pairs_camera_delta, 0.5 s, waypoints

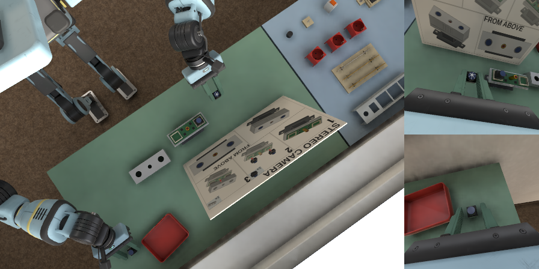R -232 380 942, 41 58 70, -80 60 -4, 40. L 42 -125 890, 40 62 68, -82 57 -4, 23. Base. Camera 992, 0 -7 -100

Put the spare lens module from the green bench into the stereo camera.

R: position x=+1 y=+1 z=+2 rotation rx=+0.0 ry=+0.0 rz=-0.1 grip=-40 | L: position x=+0 y=+0 z=+0 rotation rx=-0.1 ry=+0.0 rz=+0.0 grip=-22 | base forward=+0 left=+0 turn_left=+0.0
